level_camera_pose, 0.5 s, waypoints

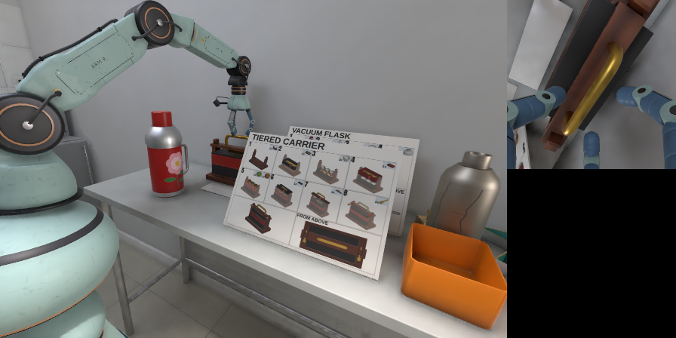R -57 162 971, 1 100 2, 50 -3 87, 57, tips 0 -37 147, 32 18 147, -31 18 147. Base. Camera 1238, 1 32 95, 100 -3 0
R486541493501600502550497587057t500500500i500500500m500500500 B500500500

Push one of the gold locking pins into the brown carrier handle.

R487513485500600499550500587064t500497500i504502500m496502500
